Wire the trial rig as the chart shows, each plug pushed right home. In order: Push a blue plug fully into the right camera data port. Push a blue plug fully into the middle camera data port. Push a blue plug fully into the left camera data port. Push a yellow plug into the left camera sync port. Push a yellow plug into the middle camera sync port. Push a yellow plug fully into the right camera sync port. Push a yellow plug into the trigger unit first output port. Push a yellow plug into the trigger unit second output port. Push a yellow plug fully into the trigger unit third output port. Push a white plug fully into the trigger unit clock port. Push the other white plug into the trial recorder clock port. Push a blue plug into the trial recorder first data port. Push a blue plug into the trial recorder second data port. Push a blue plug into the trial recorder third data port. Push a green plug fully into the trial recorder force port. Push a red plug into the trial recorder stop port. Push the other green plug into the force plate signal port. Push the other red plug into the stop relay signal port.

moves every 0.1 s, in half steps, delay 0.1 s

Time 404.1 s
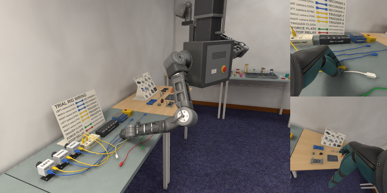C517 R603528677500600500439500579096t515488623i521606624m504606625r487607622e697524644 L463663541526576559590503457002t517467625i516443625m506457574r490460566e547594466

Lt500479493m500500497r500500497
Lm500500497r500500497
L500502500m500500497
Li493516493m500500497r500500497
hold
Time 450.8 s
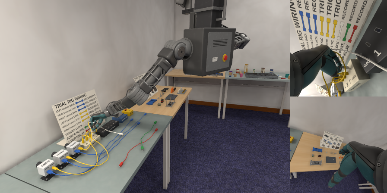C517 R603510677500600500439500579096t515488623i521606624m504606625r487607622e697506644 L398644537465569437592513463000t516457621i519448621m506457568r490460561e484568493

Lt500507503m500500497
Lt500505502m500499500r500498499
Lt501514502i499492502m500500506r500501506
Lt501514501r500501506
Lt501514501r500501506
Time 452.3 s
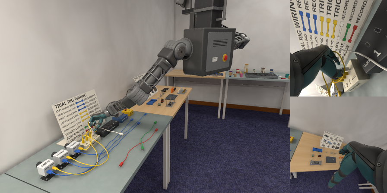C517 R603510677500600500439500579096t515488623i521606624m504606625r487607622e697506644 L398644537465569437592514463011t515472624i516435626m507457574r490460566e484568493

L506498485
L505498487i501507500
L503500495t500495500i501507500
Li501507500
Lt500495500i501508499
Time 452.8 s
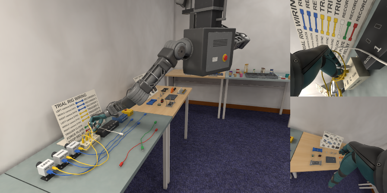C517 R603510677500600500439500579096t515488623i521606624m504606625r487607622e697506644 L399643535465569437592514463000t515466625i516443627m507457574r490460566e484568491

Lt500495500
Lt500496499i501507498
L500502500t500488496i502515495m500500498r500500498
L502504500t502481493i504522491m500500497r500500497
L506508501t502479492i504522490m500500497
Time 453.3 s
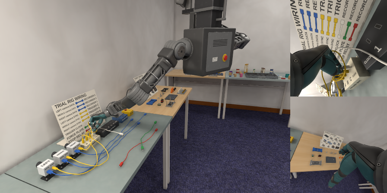C517 R603510677500600500439500579096t515488623i521606624m504606625r487607622e697506644 L399643535465569437592514463000t515464625i516448626m507457573r490460565e484568491

L510512502m500500497r500500497
L512518501m500500497r500500497
L513522497m500500497
L515526495t503481493m500500497r500500497
L516530493
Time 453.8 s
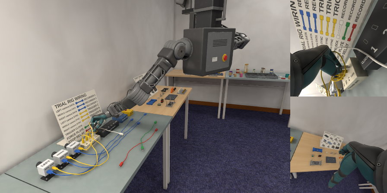C517 R602510677500600500439500579096t515488623i521606624m504606625r487607622e697506644 L400645536464569437592515464000t513462624i517447626m507457568r490460560e485569491

L518532494500500498500m500500497r500499497
L520532492
hold
L516524491m500499498r500499499
L510514494
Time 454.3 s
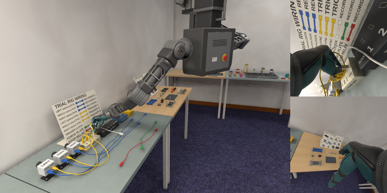C517 R602511677500600500439500579096t515488623i521606624m504606625r487607622e697506644 L400646536463569437592516463000t512460624i516445627m507457564r490459557e486570492

L503506497
L498500500m500499499r499499499
L496496501
hold
L498498500
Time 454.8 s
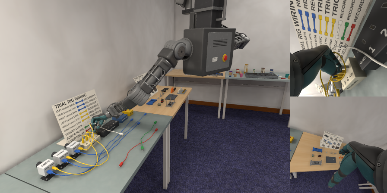C517 R603510677500600500439500579096t515488623i521606624m504606625r487607622e697506644 L400646536464569437592514464000t514461624i517446626m507455562r489457556e485569492

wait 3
Lt502488496i502516494m500501503r501501502
L500500502t502499499i500502498m500502507r501501505
L502498502t501506500i499493499m500500508r501504507
L506492510t501507500i499491499m500500509r500502507
L510486519t501507500i499491499m500500502r500501506
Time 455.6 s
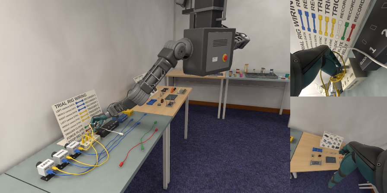C517 R603510677500600500439500579096t515488623i521606624m504606625r487607622e697506644 L399646536464569437592514464000t514463624i516445626m507457569r490459560e485569492

L517476526t500503500i499496500m500500502
L520470531m500500502
L523466532m500500502
L523464532t501493499i501504499r500500499
L527464533t502486496i502511496m500500497r500500497
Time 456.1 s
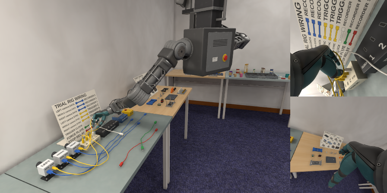C517 R603510677500600500439500579096t515488623i521606624m504606625r487607622e697506644 L404639542464569437592514464007t515469624i515437625m507456574r490460566e485569492

L528466531t502481494i503516494
L527472527t499506502i499496502m499500501r500500501
L520478521t499511503
L511488513
Lm500500501
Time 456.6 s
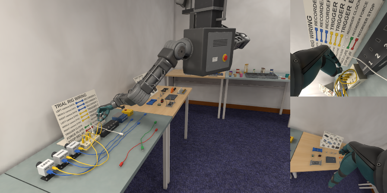C517 R603510677500600500439500579096t515488623i521606624m504606625r487607622e697506644 L410631549464569437592514464001t515464624i516440625m506456573r490460565e485569492

hold
hold
hold
hold
hold
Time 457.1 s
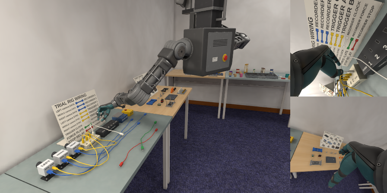C517 R603510677500600500439500579096t515488623i521606624m504606625r487607622e697506644 L410631550464569437592514464006t515468624i515438626m506456574r490460566e485569492

hold
hold
hold
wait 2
L504502499501506496500t500503500i500497500
L506502499504512491500t500505500i500495500
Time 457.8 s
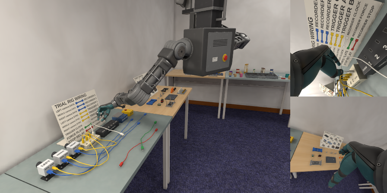C517 R603510677500600500439500579096t515488623i521606624m504606625r487607622e697506644 L411631550464569437592514464006t515468624i515438626m506456574r490460566e485569492

L509504498506520485500e488474464
L508506500507524479500
L510506500507528477500
L512506501510528476500
L514508501510528476500
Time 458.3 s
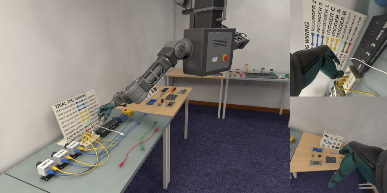C517 R603510677500600500439500579096t515488623i521606624m504606625r487607622e697506644 L413633550465578448585502447013t515473624i516433626m506456574r490460566e483563484

L512508501510528476500
L514506503510530476500
L514504501510530476500
L516504502510530474500
L516504502508530473500
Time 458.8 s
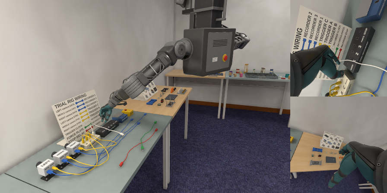C517 R603510677500600500439500579096t515488623i521606624m504606625r487607622e697506644 L417635551472588462567491427013t515473624i516433626m506456574r490460566e480553475

L518504502508530475500
L518502502510528476500
L518502502510528474500
L516502502510528474500
L516502504510530476500
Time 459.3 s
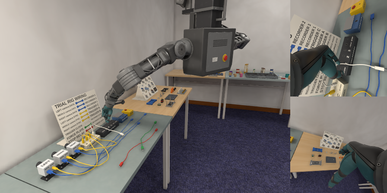C517 R603510677500600500439500579096t515488623i521606624m504606625r487607622e697506644 L422636552484595475543484411013t515473624i516433626m506456574r490460566e475541472

L518504502508530475500
L518504502508528475500
L518506502508528473500
L518506502510530474500
L518506504510530474500
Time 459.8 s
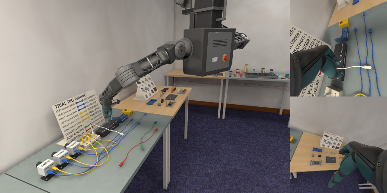C517 R603510677500600500439500579096t515488623i521606624m504606625r487607622e697506644 L427638552500599483516484403013t515473624i516433626m506456574r490460566e473539474

L516508504510530476500
L516510504510530476500
L516512502508530475500
L516512502508530475500
L516518502508528475500
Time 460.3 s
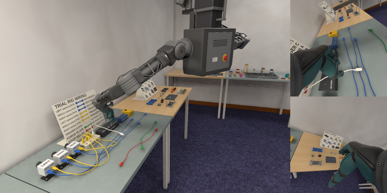C517 R603510677500600500439500579096t515488623i521606624m504606625r487607622e697506644 L432640553518598489487491401013t515473624i516433626m506456574r490460566e475549480

L516524502507526477500
L516540502506520483500
L514550501505514489500
L511550498
L506536499498502498500
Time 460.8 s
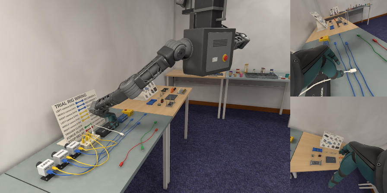C517 R603510677500600500439500579096t515488623i521606624m504606625r487607622e697506644 L436649554532594490469500405013t515473624i516433626m506456574r490460566e475559495

L502520498
hold
hold
hold
hold
L509506496500502500500
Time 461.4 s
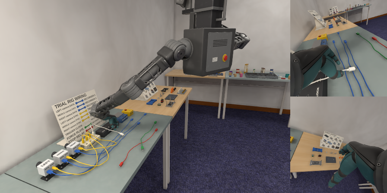C517 R603510677500600500439500579096t515488623i521606624m504606625r487607622e697506644 L437652553532594489469500405013t515473624i516433626m506456574r490460566e476562499

L520510492
L529518488500502500500
L532522485500502500500e508500473
L530526486e508502483
L525528489500502500500
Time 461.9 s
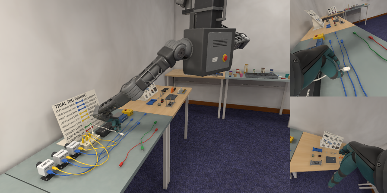C517 R603511677500600500439500579096t515488623i521606624m504606625r487607622e697506644 L443656551532594489467500406013t515473624i516433626m506456574r490460566e478562495

L517528496
L511522498
L502512498
hold
hold
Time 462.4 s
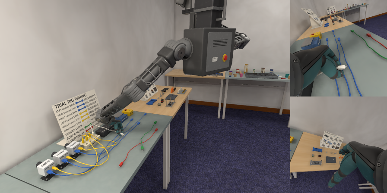C517 R603510677500600500439500579096t515488623i521606624m504606625r487607622e697506644 L446661550532594488466500406013t515473624i516433626m506456574r490460566e479564495

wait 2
Lt500495500i500506500
hold
Lt500495500i500506500
Lt500496500i500506500
Lt500497500i501506500
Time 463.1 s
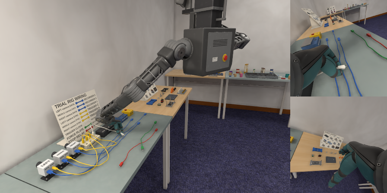C517 R603510677500600500439500579096t515488623i521606624m504606625r487607622e697506644 L446661550532594488466500406005t515468624i516439626m506456574r490460566e479564495

Lt500496500i501507500
Lt500499500i501503499
Lt500493498i501509497m500500499r500500499
Lt501485495i502515493m500500497r500500497
Lt502481493i503518492
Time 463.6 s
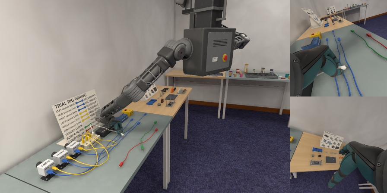C517 R603510677500600500439500579096t515488623i521606624m504606625r487607622e697506644 L446661550532594488466500406002t515467624i516444626m506456574r490460565e479564495

Lm500500497r500500497
Lt502481493i503519492m500500497r500500497
Lm500500497r500500497
Lt502482494m500500497r500500497
hold
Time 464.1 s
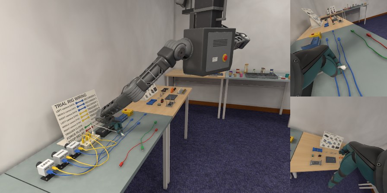C517 R603510677500600500439500579096t515488623i521606624m504606625r487607622e697506644 L446661550532594488466500406000t515465624i516444625m506456569r490460560e479564495

L500496500m500500497r500499497
L502482498
L505462497500500502500t503482493m500500497
L501438496499496504500m500500497r500499499
L494420499498492508500
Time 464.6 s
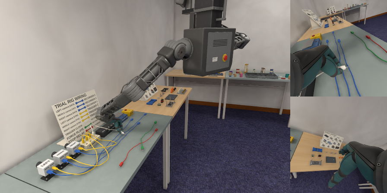C517 R603510677500600500439500579096t515488623i521606624m504606625r487607622e697506644 L446656550531594488467499406000t515465624i516444625m506456565r490459557e479562491

L479406501494484515500
L468404505491478521500m500499499r499499499e476408435
L464420506490474524500
L464440506490472524500
L470464507490472524500
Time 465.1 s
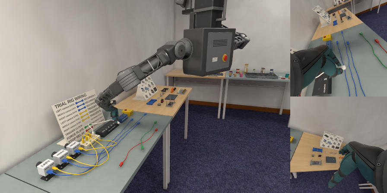C517 R602511677500600500439500579096t515488623i521606624m504606625r487607622e697506644 L439635550517598486484489402001t515465624i516444625m506455563r489457556e474543475

L470480507490472526500
L470494505490472526500
L470498505490472526500
L470500505490472526500
L472502506490472526500
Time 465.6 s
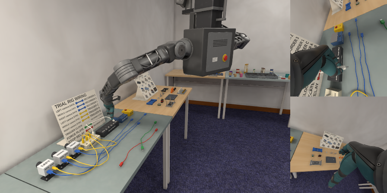C517 R603510677500600500439500579096t515488623i521606624m504606625r487607622e697506644 L431632551499598479512479403001t515465624i516444625m506455563r489457556e472532472

L472502506490470526500
L472500506490470526500
L470500505490472526500
L468502505490472526500
L470502505490470526500
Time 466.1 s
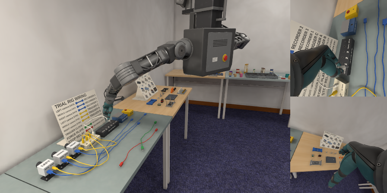C517 R603510677500600500439500579096t515488623i521606624m504606625r487607622e697506644 L423632552483594469540477411001t515465624i516444625m506455563r489457556e472535473

L470502505487470528500
L472502504487472528500
L477504503487472528500
L479506503490472526500
L481508504488472526500
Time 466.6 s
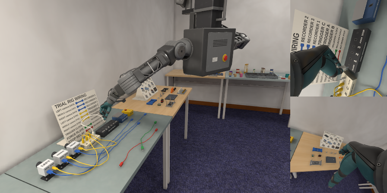C517 R603510677500600500439500579096t515488623i521606624m504606625r487607622e697506644 L416632553472585455566482427001t515465624i516444625m506455563r489457556e475548478

L481508504488472526500
L483508504488472526500
L483508504488472526500
L483510504487472528500
L483514504488472526500
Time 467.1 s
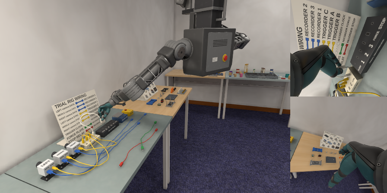C517 R603510677500600500439500579096t515488623i521606624m504606625r487607622e697506644 L410633554467573439584493447001t515465624i516444625m506455563r489457556e478561489

L483522502488474524500
L485534503491480521500
L491546502494486515500
L498546500496492507500
L500536500
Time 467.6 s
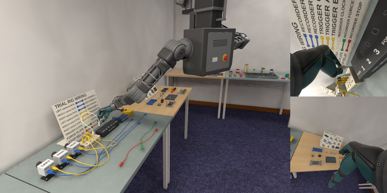C517 R603510677500600500439500579096t515488623i521606624m504606625r487607622e697506644 L407640554468562429593506463001t515465624i516444626m506455563r489457556e482570505

L498520500
Lt504482494i503518493
hold
hold
hold
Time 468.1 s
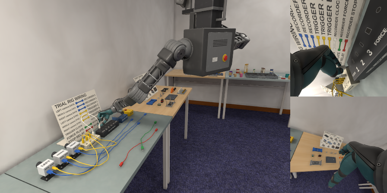C517 R603510677500600500439500579096t515488623i521606624m504606625r487607622e697506644 L407644554468562428593506464001t516465624i516444626m506455563r489457556e484572509

hold
hold
L500502502499500494500
L501504504498500489500
L499510504498500491500
L500514500
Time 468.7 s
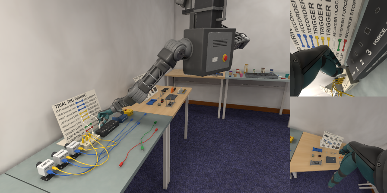C517 R603510677500600500439500579096t515488623i521606624m504606625r487607622e697506644 L407644555470562428593503463001t517465624i516444626m506455563r489457556e483572509

L502518498
L502514500
L500510500
hold
L502506498
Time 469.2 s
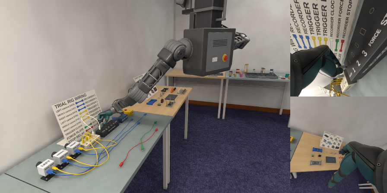C517 R602510677500600500439500579096t515488623i521606624m504606625r487607622e697506644 L407647555471562427593501463000t516465624i516444626m506455563r489457556e484572511

hold
hold
Lt503483494i504520492
hold
hold
